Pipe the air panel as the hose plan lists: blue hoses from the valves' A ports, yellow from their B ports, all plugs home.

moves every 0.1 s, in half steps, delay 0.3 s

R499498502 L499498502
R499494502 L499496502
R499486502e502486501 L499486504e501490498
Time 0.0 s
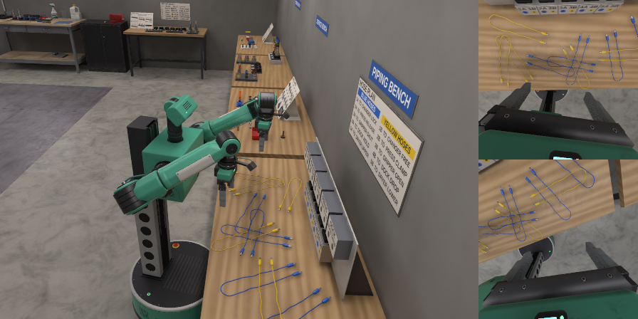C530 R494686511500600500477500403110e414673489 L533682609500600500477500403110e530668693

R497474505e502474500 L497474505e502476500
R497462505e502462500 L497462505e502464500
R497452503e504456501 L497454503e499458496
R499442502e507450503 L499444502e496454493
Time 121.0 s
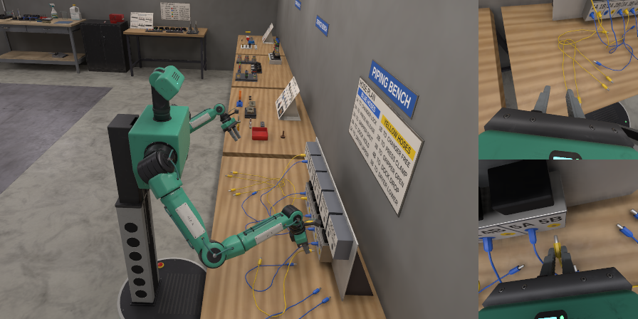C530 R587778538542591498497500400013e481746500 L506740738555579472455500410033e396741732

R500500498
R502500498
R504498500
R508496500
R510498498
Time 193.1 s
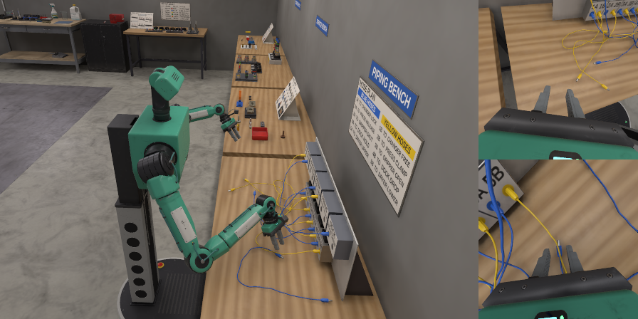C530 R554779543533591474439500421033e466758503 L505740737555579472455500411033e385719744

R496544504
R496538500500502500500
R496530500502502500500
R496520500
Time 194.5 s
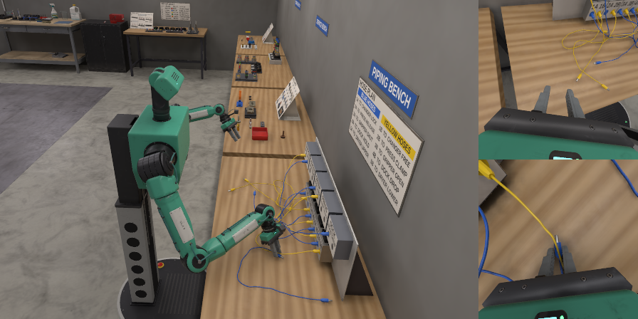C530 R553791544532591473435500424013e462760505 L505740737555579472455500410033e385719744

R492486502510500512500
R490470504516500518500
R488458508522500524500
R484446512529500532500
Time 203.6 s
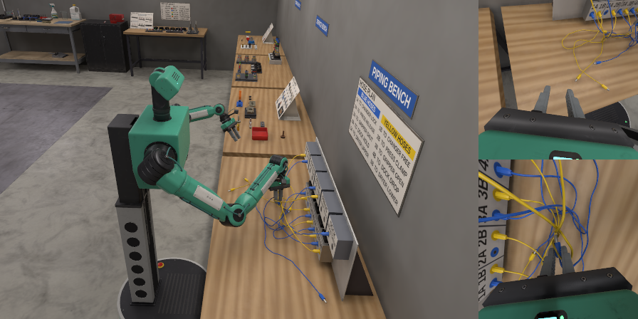C530 R556764610511597480410501457013e502735544 L505740737555579472455500411033e385719744

R475492446494446494500e520444402
R475494444494446494500e506456404
R475494446496446494500e492472410
R475496448496446494500e484480412
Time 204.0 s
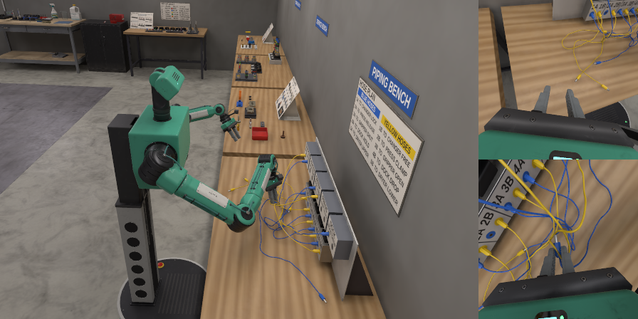C530 R551760601526594477433500426013e509724524 L505740737555579472455500411033e385719744

R475494448498446492500e478478410
R475494448498446492500e472476408
R473496448498446492500e464480409
R475500450500446494500e452490411
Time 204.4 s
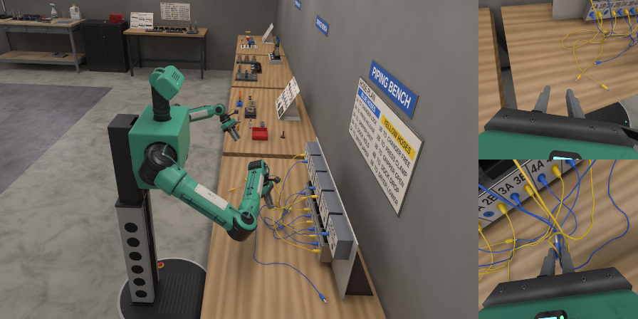C530 R546759590538591487468500405013e506718504 L505740737555579472455500411033e385719744

R477506452500446496500
R481518456500446500500
R483530462500446504500
R483538464500446506500
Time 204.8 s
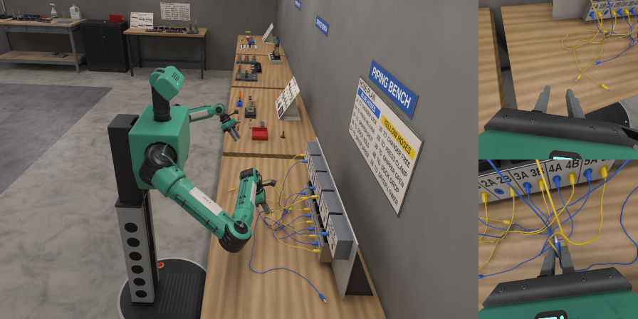C530 R542759580546589504508500400013e497714484 L506740737555579472455500411033e385719744

R481542462500446508500
R479542458498446508500
R477544456498446510500e471470460
R475546456496448510500
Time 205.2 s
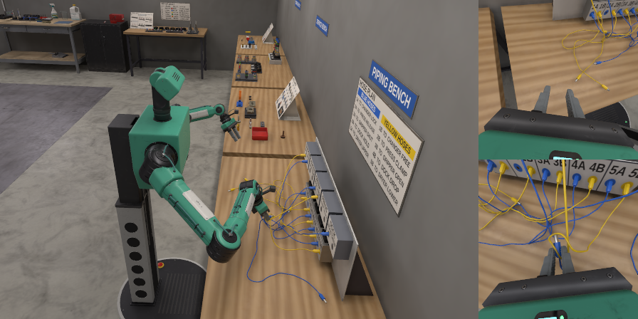C530 R541764573542588522548499412013e488710471 L506740738555579472455500410033e385719744

R473550454496450512500
R469556456494454514500
R465562457494460514500
R461574459494470514500
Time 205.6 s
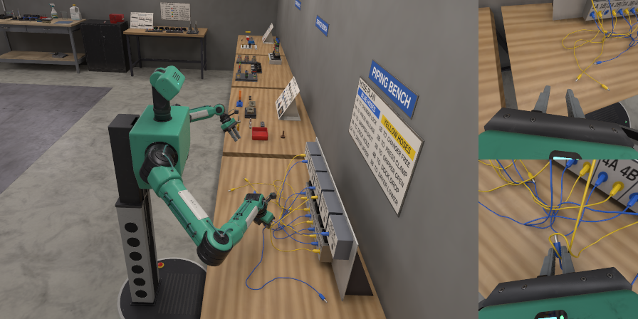C530 R542769566531588536579496439013e483704463 L506741738555579472456500410033e385719744

R457588463492478516500
R464584471494486514500
R494546490498490504500
R500534498498494502500
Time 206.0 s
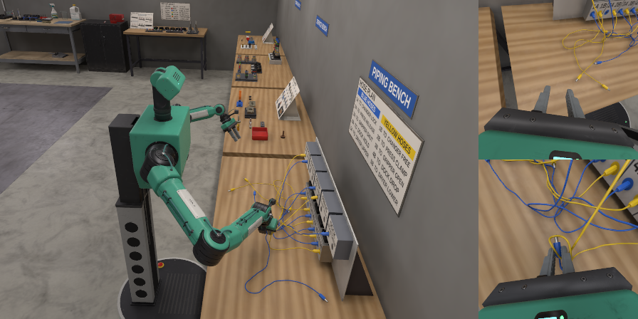C530 R538780560517590540593498465013e480705462 L506741738555579472455500410033e385719744

R500522500500496500500
R498514496
hold
hold
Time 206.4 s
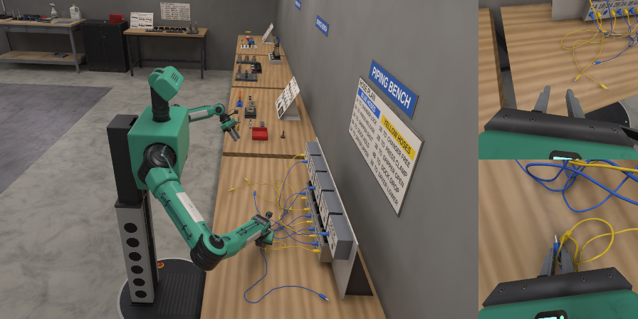C530 R536789557512591541596500471013e480707463 L506740737555579472455500411033e385719744

hold
hold
hold
hold
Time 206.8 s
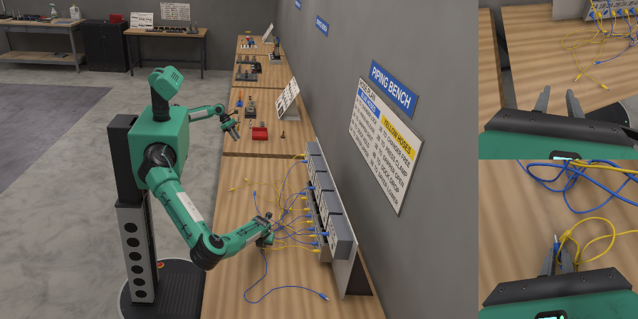C530 R536790557513590542596500472013e480707463 L505740737555579472455500411033e385719744

R488496498e504490500
R474486500
R456484507
R440490511
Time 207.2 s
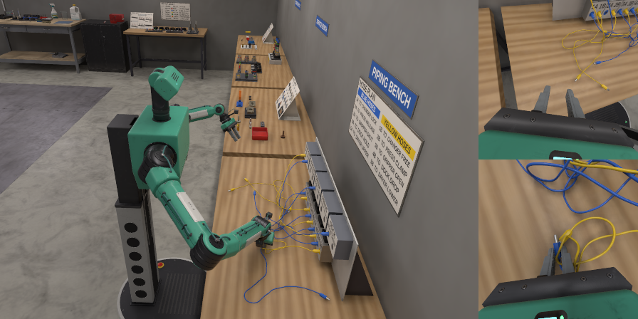C530 R536789557512590542596500472013e480707463 L505740737555579472455500410033e385719744

R432496515
R434498513
R438498513
R446498511
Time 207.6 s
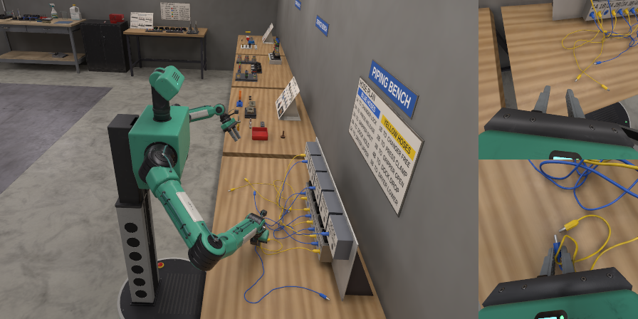C530 R526787559512591540596500472013e476706460 L505740737555579472455500410033e385719744

R454504509
R462508507
R474512502
R484512500500498500500
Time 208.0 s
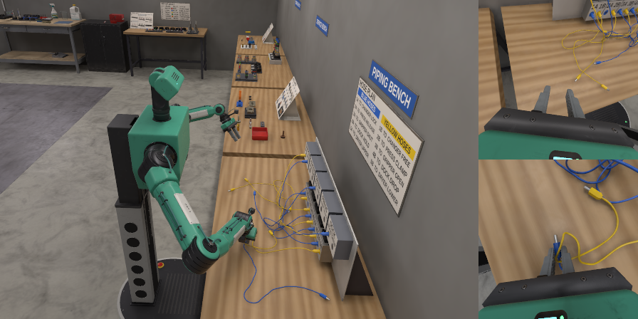C530 R514787562512591541596500472013e473708458 L505740737555579472455500410033e385718744

R492506500
hold
hold
hold
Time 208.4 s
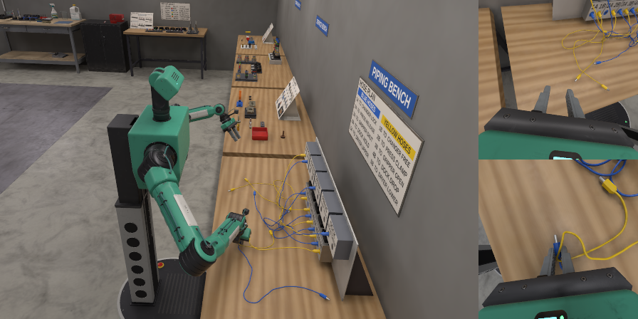C530 R509790562512591541596500472013e471709458 L505740737555579472455500410033e385718744

hold
R498500498
R498500500
hold
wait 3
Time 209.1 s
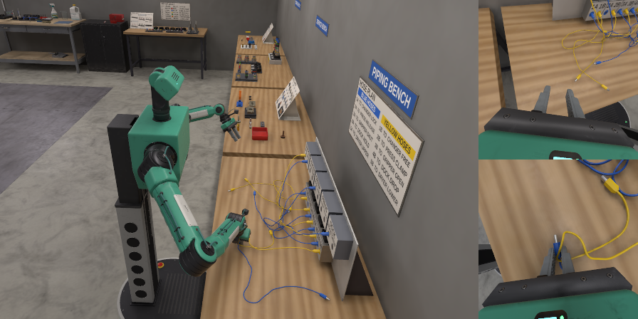C530 R509790563512591541596500472013e471710458 L505740737555579472455500410033e385718744

R498500498500500500520
hold
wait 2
R502492498
R506480498
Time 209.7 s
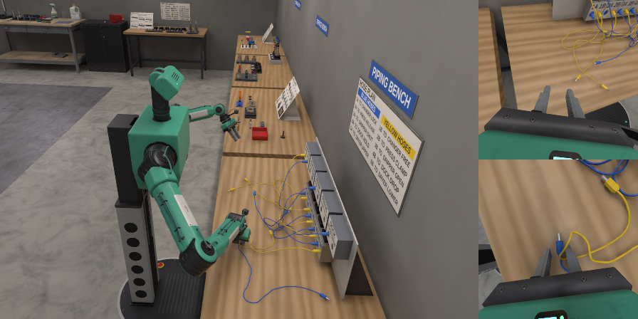C530 R509790562512591540596500472033e471710458 L505740737555579472455500410033e385718744

R516476496
R530484489
R538494487e514486502
R538496487e516486504
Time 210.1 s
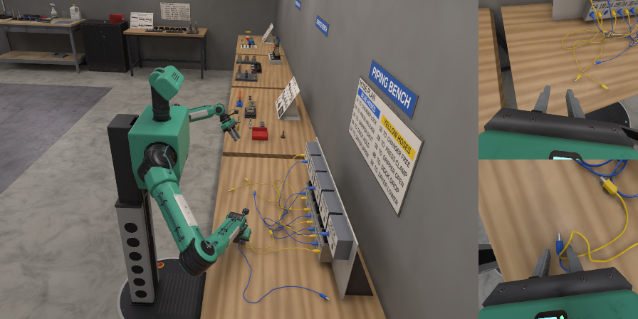C530 R510788562512591540596500472033e472708458 L505740737555579472455500410033e385718744

R528488490
R514474494
R508456496
R508436496
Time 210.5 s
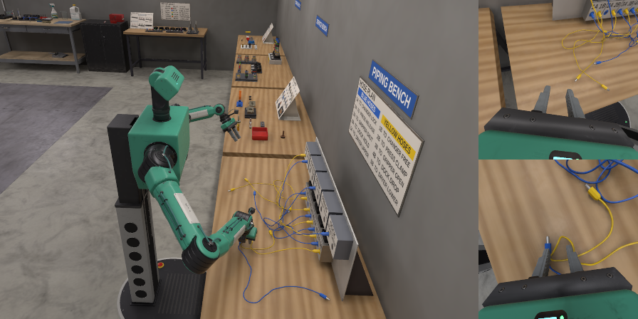C530 R518786560511591541596500472033e474705458 L506740737555579472455500410033e385719744

R522434510498494500500
R547448529492480502500
R569470551486468502500
R579490565484462502500
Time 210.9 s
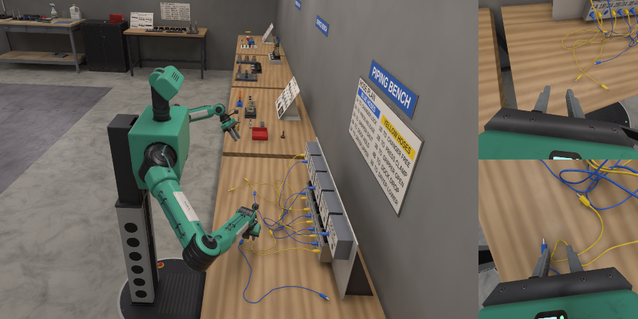C530 R522774560511591540597500474033e476701458 L505740737555579472455500411033e385719744

R577502567484462502500e600496594
R569504561486464500500
R557506549488470498500
R543514535490478498500
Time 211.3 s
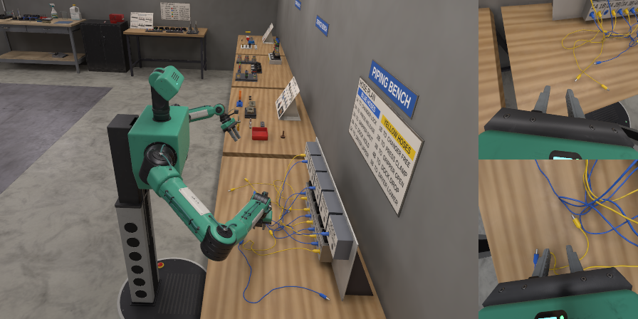C530 R536771571501594533600500496033e496700474 L506740737555579472455500410033e385719744

R526522522494486498500
R512526510
R502522500
R498510498500500498500
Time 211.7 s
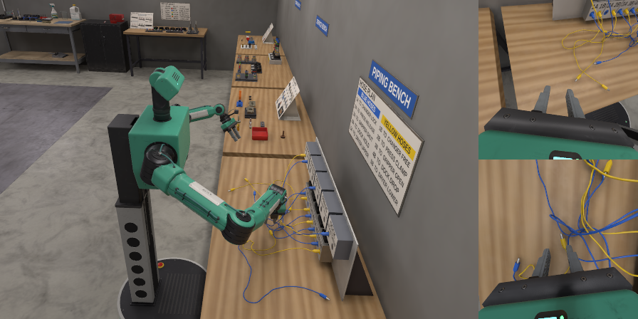C530 R547774581495597524599501516033e506701489 L505740737555579472455500410033e385719744

hold
hold
hold
R500516494502494500495
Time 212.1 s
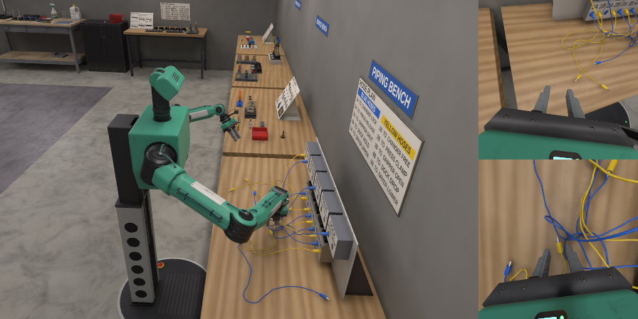C530 R548777582496597524598500518033e506702490 L505740737555579472455500410033e385719744

R500534492504490500500
R500546492504488502500
R500546494504490502500
R500540496504494500500
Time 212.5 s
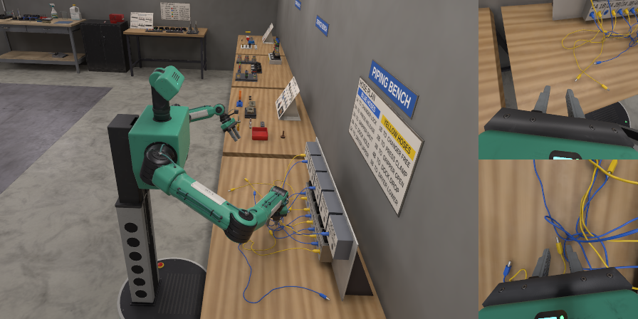C530 R548780581495597524598500521028e505704490 L505740737555579472455500410033e385719744

R498528498e500510508
R498512498500498500500
hold
hold
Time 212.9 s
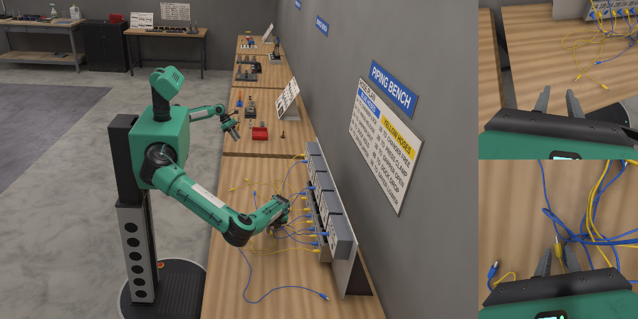C530 R549789581493596527596500526028e504708491 L506740737555579472455500411033e385719744

hold
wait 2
R498498498500500498472
hold
hold
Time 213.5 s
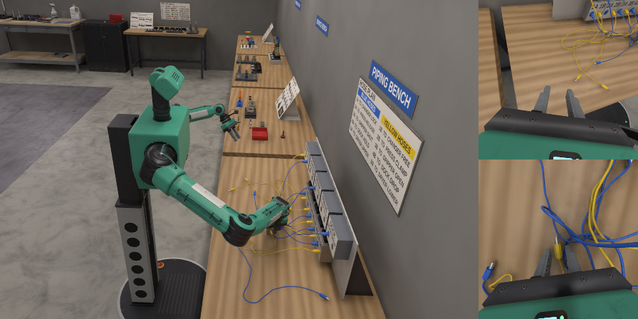C530 R549790581492596526596501527028e505708492 L505740737555579472455500410033e385719744

hold
hold
hold
R500482496
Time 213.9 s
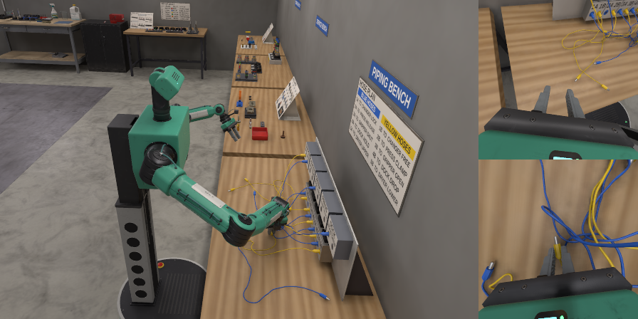C530 R549790581493596526596500527013e505708491 L505740737555579472455500410033e385719744

R500464494
R502440490500502500500
R502424490500504502500
R508402492500518500500
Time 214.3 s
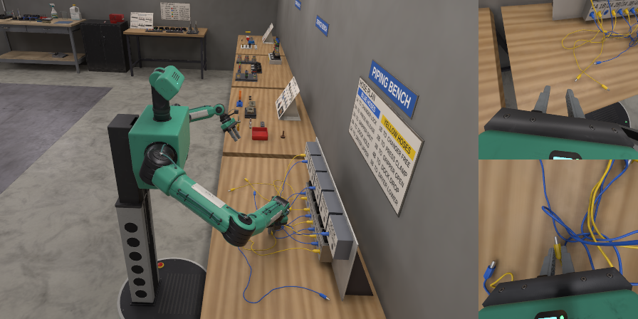C530 R549787580493596526596500527013e505706490 L506740737555579472455500411033e385719744

R512392498500532500500e504448480
R518388504502544500500e506444484
R520394506500552502500
R520412508500554502500
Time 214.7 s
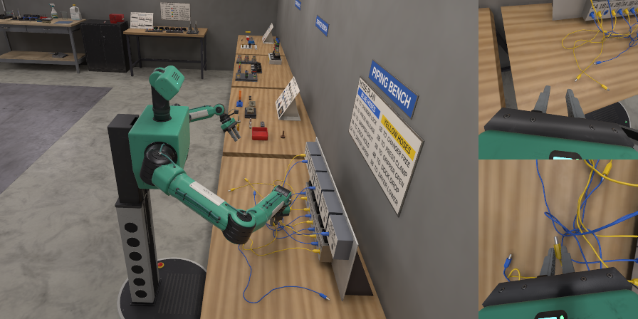C530 R551768579496596527599500514013e505698486 L505740737555579472455500411033e385719744

R522430510500556500500
R522458508500556500500
R520476506500554500500
R522484506500554498500e510490514
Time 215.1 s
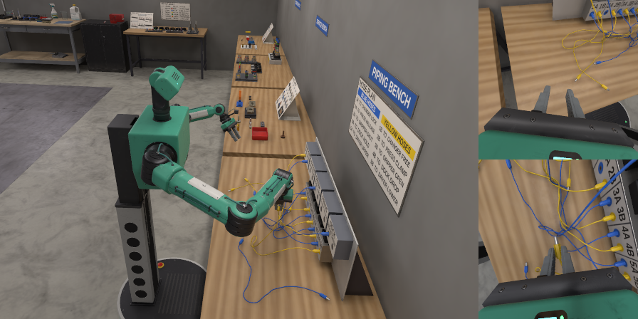C530 R556749581506596526597500475013e507689485 L505740737555579472455500410033e385719744

R522486506500556498500e512486516
R520486506500556500500
R520486504500556500500
R520484504500554500500
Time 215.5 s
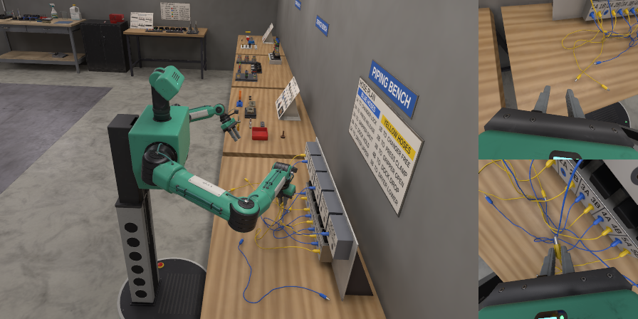C530 R561745582517596521579500439013e509686488 L505740737555579472455500410033e385719744

R520482504500554500500
R518474504500554498500
R518466504500556498500
R520462504500554500500e519476534
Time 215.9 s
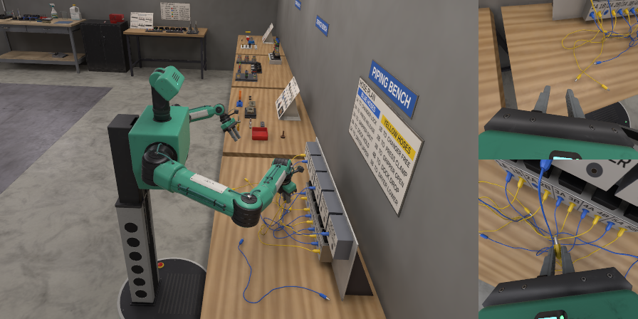C530 R565742584523596513549500413013e512685493 L505740737555579472455500410033e385719744

R524462504500552500500
R542476501500540500500
R562490499500528500500
R568504495
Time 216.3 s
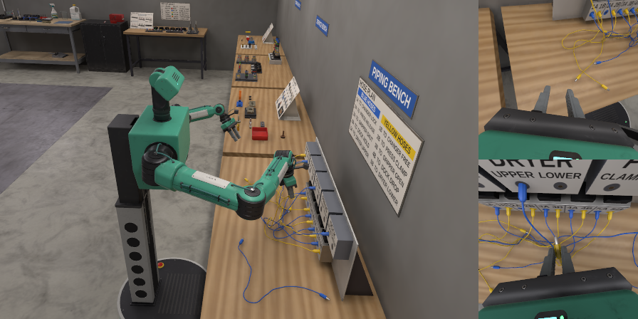C530 R570735585527596503511500401013e515681499 L505740737555579472455500410033e385719744

R560510495500504498500
R546508495
R532504495
R514502498
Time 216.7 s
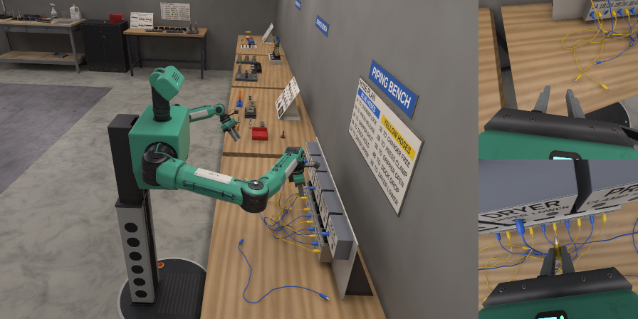C530 R584735585527596499498499400013e518681507 L506740737555579472455500410033e385719744

hold
hold
hold
hold
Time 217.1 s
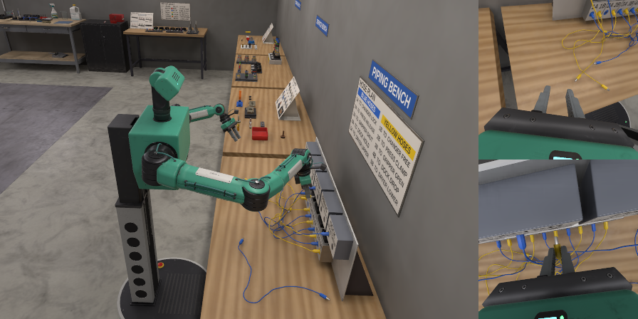C530 R588736585527596499498500400013e519682510 L505740737555579472455500410033e385719744

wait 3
R500496496
R502496496
R504496496
R506498498
R508498498
R510498498e504494512
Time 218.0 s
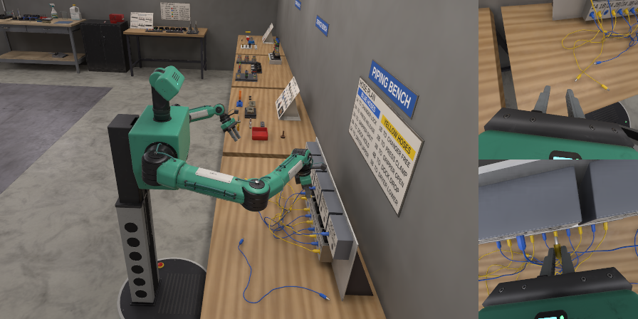C530 R589736585527596499498500400013e519682510 L505740737555579472455500410033e385719744

R508498498
R508496498
R508498498
R508496498
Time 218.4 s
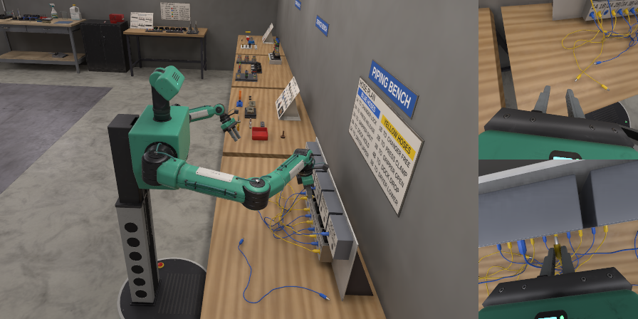C530 R591736585527596499498499400013e519681511 L506740737555579472455500411033e385718744

R510498498
R512498498
R512500498
R512500498
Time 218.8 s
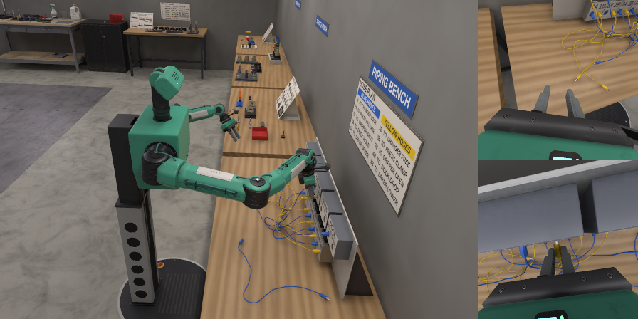C530 R593735585527596499498500400013e520681513 L505740737555579472455500410033e385719744

R512500498
R516500496502500498500
R520498496
R500500498500500500500
